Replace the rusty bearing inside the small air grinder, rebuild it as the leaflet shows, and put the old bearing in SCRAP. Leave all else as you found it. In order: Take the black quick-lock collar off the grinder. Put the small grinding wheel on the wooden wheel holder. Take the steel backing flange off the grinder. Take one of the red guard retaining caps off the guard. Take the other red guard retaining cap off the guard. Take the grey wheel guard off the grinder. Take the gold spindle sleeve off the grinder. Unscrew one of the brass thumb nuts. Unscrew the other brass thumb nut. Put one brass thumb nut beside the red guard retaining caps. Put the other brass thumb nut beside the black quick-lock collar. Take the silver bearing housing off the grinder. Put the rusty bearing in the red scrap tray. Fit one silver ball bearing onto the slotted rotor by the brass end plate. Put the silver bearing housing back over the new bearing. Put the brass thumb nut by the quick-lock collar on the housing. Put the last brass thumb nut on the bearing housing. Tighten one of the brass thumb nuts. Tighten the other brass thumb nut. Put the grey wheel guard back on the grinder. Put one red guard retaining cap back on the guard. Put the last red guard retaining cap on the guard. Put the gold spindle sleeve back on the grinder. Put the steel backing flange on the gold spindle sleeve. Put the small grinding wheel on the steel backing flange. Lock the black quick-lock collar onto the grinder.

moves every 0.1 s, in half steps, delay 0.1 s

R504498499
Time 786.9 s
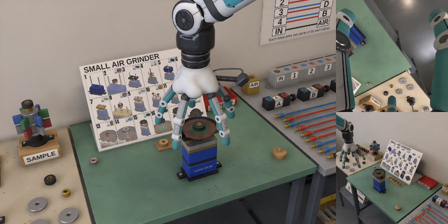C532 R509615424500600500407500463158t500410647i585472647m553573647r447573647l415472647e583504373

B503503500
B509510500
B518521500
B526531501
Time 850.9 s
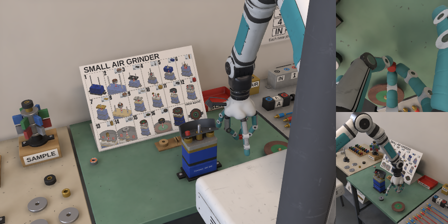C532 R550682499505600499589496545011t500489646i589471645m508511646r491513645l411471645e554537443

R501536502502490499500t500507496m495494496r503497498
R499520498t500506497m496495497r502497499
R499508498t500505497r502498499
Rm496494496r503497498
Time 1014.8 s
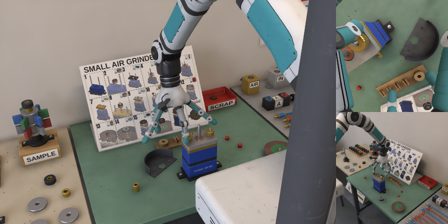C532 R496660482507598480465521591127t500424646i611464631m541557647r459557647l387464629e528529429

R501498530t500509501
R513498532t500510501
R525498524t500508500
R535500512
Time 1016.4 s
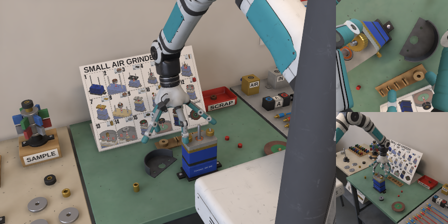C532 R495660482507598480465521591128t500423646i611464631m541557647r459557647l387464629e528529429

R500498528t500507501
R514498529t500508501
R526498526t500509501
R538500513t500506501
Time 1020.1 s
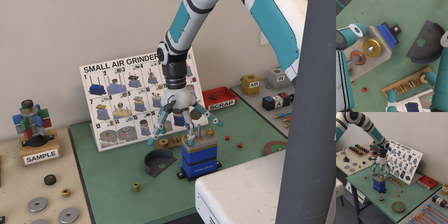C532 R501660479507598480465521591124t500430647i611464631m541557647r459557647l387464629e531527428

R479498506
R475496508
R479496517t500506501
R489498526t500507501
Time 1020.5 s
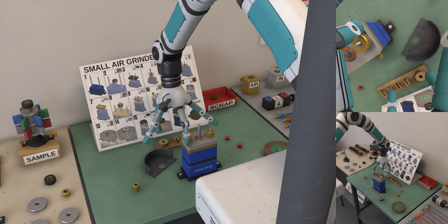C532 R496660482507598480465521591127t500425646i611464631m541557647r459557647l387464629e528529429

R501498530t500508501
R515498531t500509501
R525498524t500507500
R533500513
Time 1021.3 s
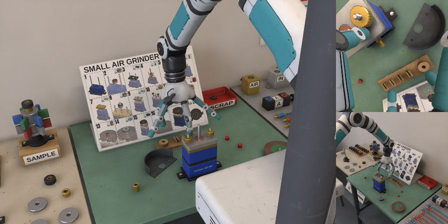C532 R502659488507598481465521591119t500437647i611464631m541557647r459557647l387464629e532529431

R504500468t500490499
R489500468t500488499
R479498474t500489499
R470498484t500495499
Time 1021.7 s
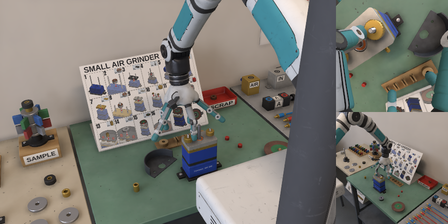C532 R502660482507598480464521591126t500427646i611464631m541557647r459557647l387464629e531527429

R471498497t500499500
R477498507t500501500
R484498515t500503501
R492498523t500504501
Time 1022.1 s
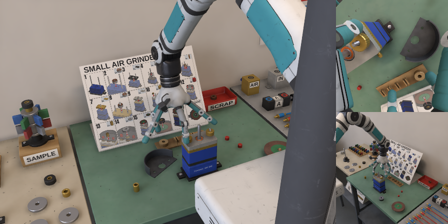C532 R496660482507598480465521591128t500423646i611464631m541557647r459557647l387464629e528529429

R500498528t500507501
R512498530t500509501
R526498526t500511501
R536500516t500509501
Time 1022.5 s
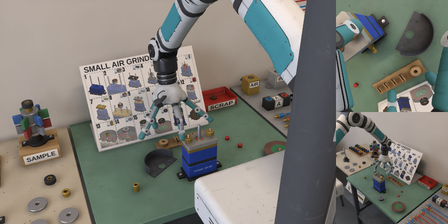C532 R494659487507598480468521592126t500427646i611464631m541557647r459557647l387464629e529532432

R542502503t500505501
R532498487t500501500
R523498476t500498500
R512498471t500495500
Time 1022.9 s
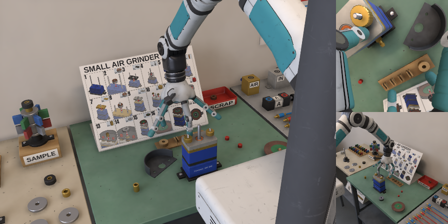C532 R502660487507598480465521591119t500437647i611464631m541557647r459557647l387464629e532529431

R503498471t500492500
R490500470t500489500
R482500471t500487499
R484498470t500489499
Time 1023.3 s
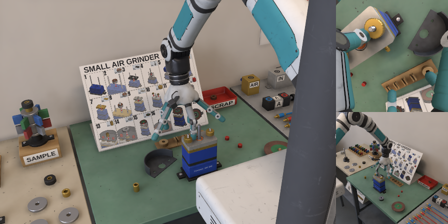C532 R503660482507598480464521591123t500431647i611464631m541557647r459557647l387464629e531527429

R496496474
R506498483t500501500
Rt500504500
Rt500505500
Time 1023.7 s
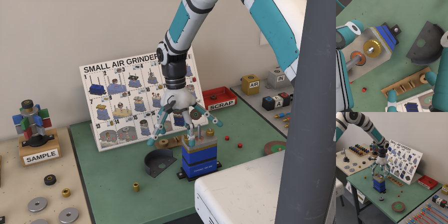C532 R501660478507598480465521591127t500426646i611464631m541557647r459557647l387464629e531525427

hold
R499498498
R487498499
R477498501
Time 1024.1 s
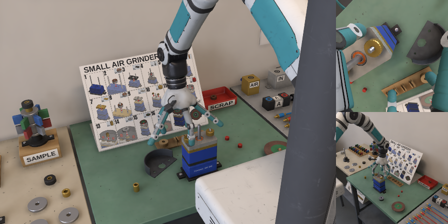C532 R501660478507598480465521591124t500430646i611464631m541557647r459557647l387464629e530526427

R486500508
R499500513
R495498519
R484496524
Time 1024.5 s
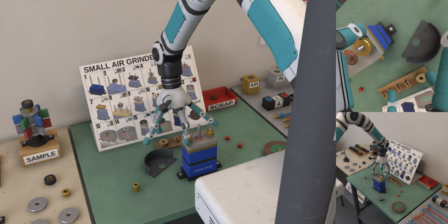C532 R498660480507598480465521591125t500429646i611464631m541557647r459557647l387464629e529528429

R487498531
R497498536t500506501
R494496528t500508501
R487498510t500508501
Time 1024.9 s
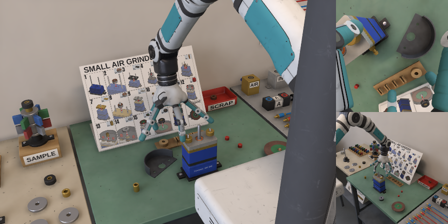C532 R494660486507598480467521592125t500428646i611464631m541557647r459557647l387464629e528532431

R488498481t500502500
R499498460t500499500
R521496457t500498500
R538498465t500498500
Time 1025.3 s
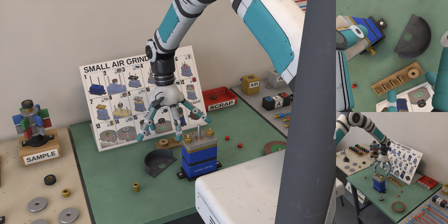C532 R493660482507598480465521591123t500431647i611464631m541557647r459557647l387464629e528529428

R533498487
R517498506
R495498519
R482498525
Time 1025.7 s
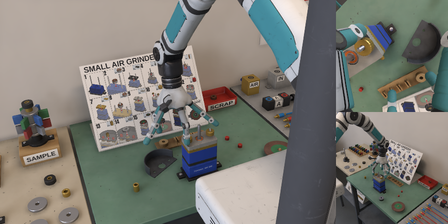C532 R498660480507598480465521591125t500429647i611464631m541557647r459557647l387464629e529528429

R487498531t500503500
R500498537t500506501
R507496527t500508501
Rt500509501
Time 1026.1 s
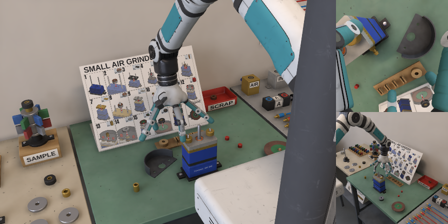C532 R494660486507598480467521592126t500427646i611464631m541557647r459557647l387464629e528532431

Rt500506500
hold
R504500499
Rt500498500
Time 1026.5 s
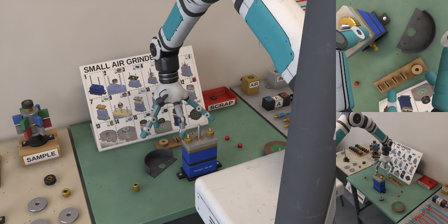C532 R496659487507598480466521592120t500435647i611464631m541557647r459557647l387464629e529532431

R502500499t500497500
R491498499t500496500
R481498495t500496500
R483498479
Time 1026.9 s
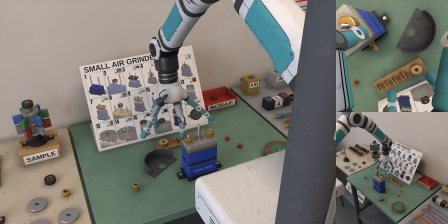C532 R494660487507598480465521591123t500432647i611464631m541557647r459557647l387464629e527532431

R500498461
R521498457
R538498465
R533498487
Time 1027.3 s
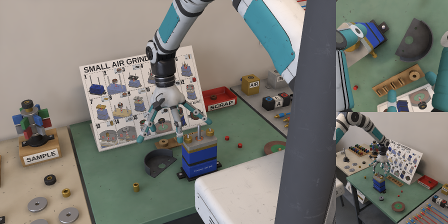C532 R495660480507598480465521591123t500430647i611464631m541557647r459557647l387464629e529527428

R518498508
R495498519
R482498525
R487498531
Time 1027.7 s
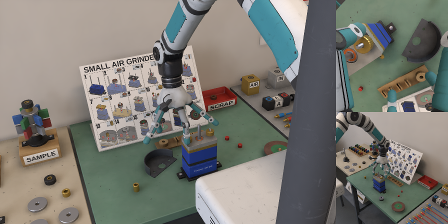C532 R497660481507598480465521591127t500426646i611464631m541557647r459557647l387464629e529529429

R499498535t500506501
R507496527t500509501
Rt500511501
R511498506t500511501
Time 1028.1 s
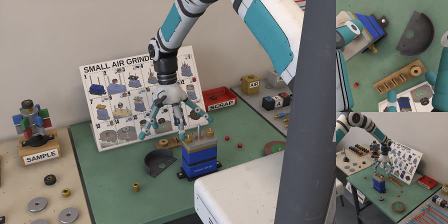C532 R494660486507598480467522592128t500424646i611464631m541557647r459557647l387464629e528532431

Rt500512501
Rt500512501
Rt500513501
Rt500513501
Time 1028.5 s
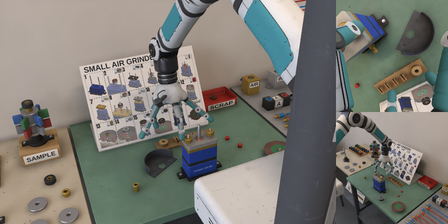C532 R495659486507598479469522592127t500426646i611464631m541557647r459557647l387464629e528532431

Rt500514500
R501500504t500514500
R487500494t500514500
R482498477t500502500
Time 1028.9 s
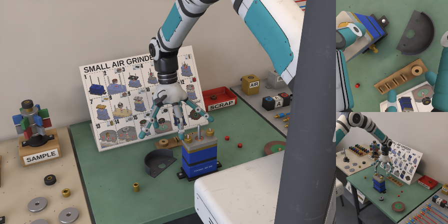C532 R495660487507598480468521592119t500437646i611464631m541557647r459557647l387464629e528532431

R492496458t500493500
R513496452t500491500
R534498456
R557498475t500497500
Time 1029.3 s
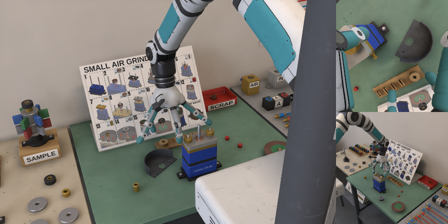C532 R494660478507598481465521591122t500432646i611464631m541557647r459557647l387464629e528527427

R578498497
R590498515t500499500
R592498526
R572498529
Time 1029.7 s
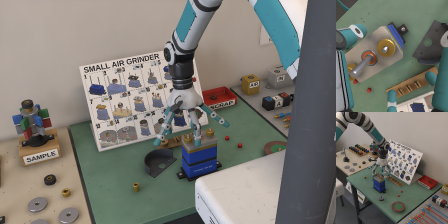C532 R513660480507598480465521591124t500430646i611464631m541557647r459557647l387464629e537523428

R542498530
R516500524
R504500511
hold
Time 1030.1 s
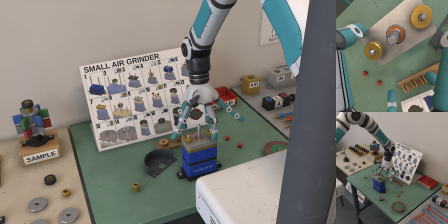C532 R518660484507598480465521591124t500430646i611464631m541557647r459557647l387464629e539525431

hold
R497496510
R493498520
R485498517
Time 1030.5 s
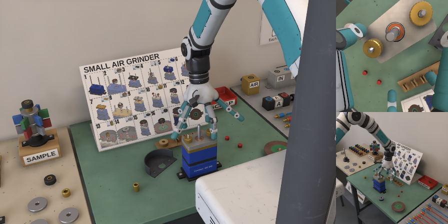C532 R518659486507598480465521591124t500430646i611464631m541557647r459557647l387464629e539526432

R477498507
R475498508t500505501
R480498515t500507501
R489498526t500508501
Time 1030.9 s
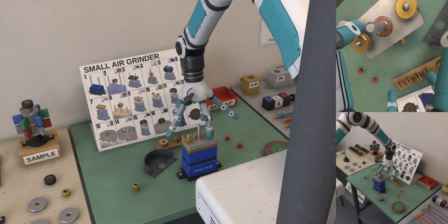C532 R513660488507598480465521591127t500425646i611464631m541557647r459557647l387464629e537528432

R499498530t500509501
R513498532t500510501
R525498524
R535500512t500504500
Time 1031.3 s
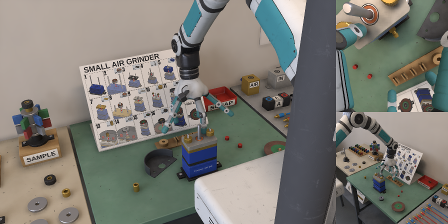C532 R512659494507598480466521592122t500433647i611464631m541557647r459557647l387464629e537531435

R532498498t500498500
R527498487t500496500
R522498478t500494500
R512498471t500492499
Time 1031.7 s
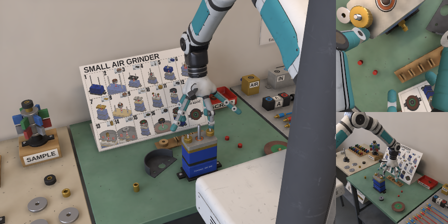C532 R519660494507598480465521591119t500436647i611464631m541557647r459557647l387464629e540529434

R503498469t500491499
R490500470t500490499
R478498472t500490499
R470496484t500494499
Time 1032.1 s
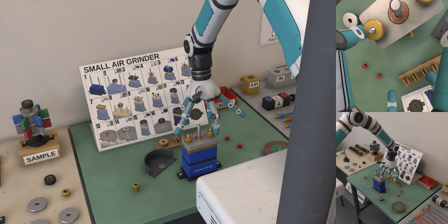C532 R519660489507598480464521591126t500427646i611464631m541557647r459557647l387464629e539526432

R470498495t500499500
R477500507t500502500
R483498516t500503501
R492498523t500505501
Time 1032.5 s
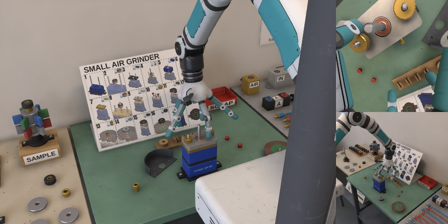C532 R513660488507598480465521591128t500423646i611464631m541557647r459557647l387464629e537528432

R500498528t500507501
R512498530t500509501
R525498529t500510501
R536500516t500509501
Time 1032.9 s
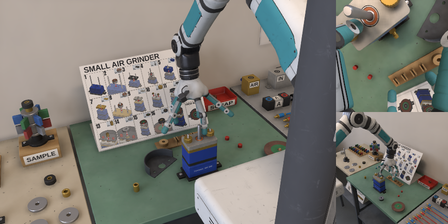C532 R511659493507598480468521592126t500427646i611464631m541557647r459557647l387464629e537531435

R541502501
R532498487
R523498476t500497500
R512498471t500495500
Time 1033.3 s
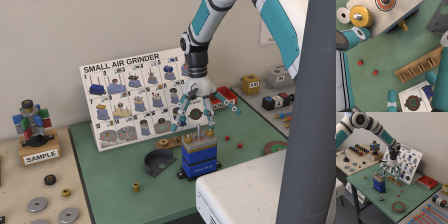C532 R519660494507598480465521591119t500437647i611464631m541557647r459557647l387464629e540529434

R501498471t500492500
R491498471t500490499
R478498472t500488499
R467498481t500490499
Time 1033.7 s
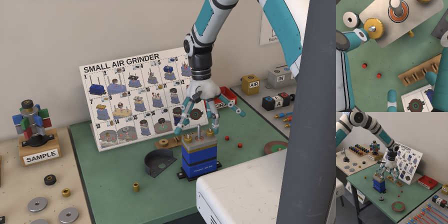C532 R520660489507598480463521591123t500431647i611464631m541557647r459557647l387464629e540527432

R465498494t500497499
R474500506t500501500
R483498516t500503500
R493496525t500504501
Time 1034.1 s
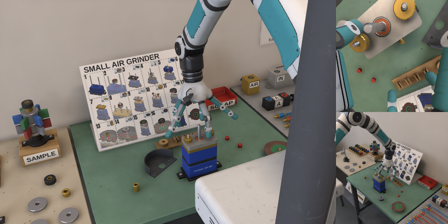C532 R513660488507598480465521591128t500424646i611464631m541557647r459557647l387464629e536528432

R500498528t500506501
R514498529t500508501
R526498526t500509501
R536498516t500507501
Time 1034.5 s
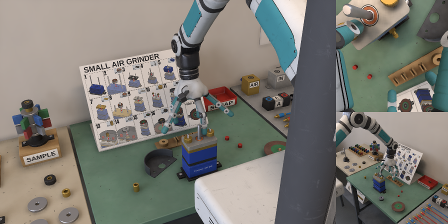C532 R511659493507598480468521592125t500428646i611464631m541557647r459557647l387464629e537531435

R541500501t500503500
R531498485
R523498476t500498500
R510498472t500495500
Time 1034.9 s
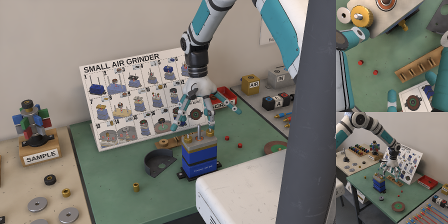C532 R519660494507598480465521591119t500437647i611464631m541557647r459557647l387464629e540529434

R501500471t500492500
R490500470t500490500
R482500471t500488499
R484498470t500491499
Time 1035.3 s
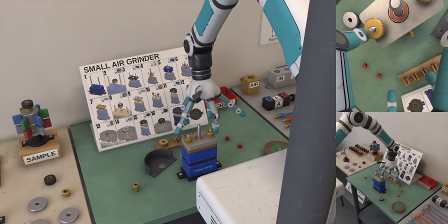C532 R520660489507598480464521591123t500431647i611464631m541557647r459557647l387464629e540526432

R496498474
R506498483t500501500
Rt500503501
Rt500504501
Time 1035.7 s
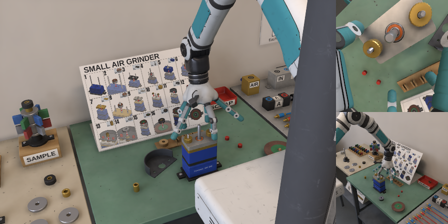C532 R518660484507598481465521591126t500427646i611464631m541557647r459557647l387464629e539525430

Rt500503500
R500498500
R497498510
R493498520
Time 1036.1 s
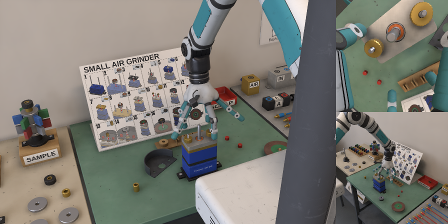C532 R518660485507598480465521591124t500430646i611464631m541557647r459557647l387464629e539525431

R485498517
R477498507
R475498508
R480498515t500506501
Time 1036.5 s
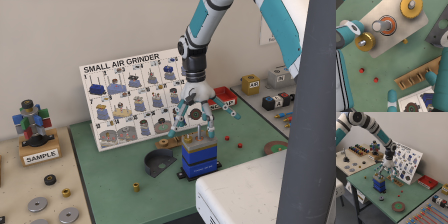C532 R514660487507598480465521591127t500425646i611464631m541557647r459557647l387464629e537528432

R489498526t500507501
R499498530t500508501
R513498532t500510501
R525498524t500508501
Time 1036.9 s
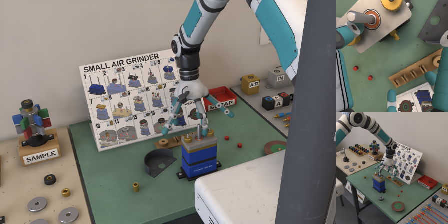C532 R511660492507598480466521592124t500429646i611464631m541557647r459557647l387464629e537531434

R535500512
R532498498t500498500
R527496487t500496500
R522498478t500494499
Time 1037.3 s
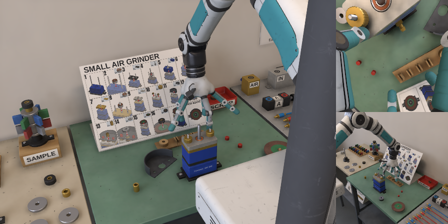C532 R518660495507598480465521591120t500436647i611464631m541557647r459557647l387464629e540530435

R512500471t500492499
R503500469t500490499
R489500468t500487499
R478498472t500488499
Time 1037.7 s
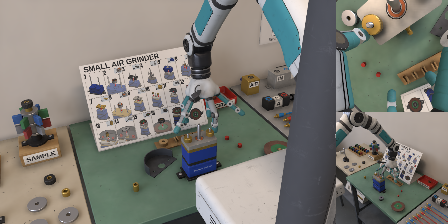C532 R520660490507598480464521591122t500433647i611464631m541557647r459557647l387464629e540527433

R470496484
R473498496t500499500
R477500507t500504501
R482498514t500506501
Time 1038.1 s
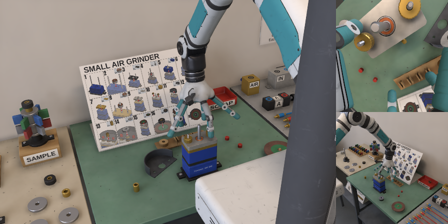C532 R514660487507598480465521591128t500424646i611464631m541557647r459557647l387464629e537528432

R492498523t500507501
R501498530t500507501
R514498529t500508501
R526498526t500508501
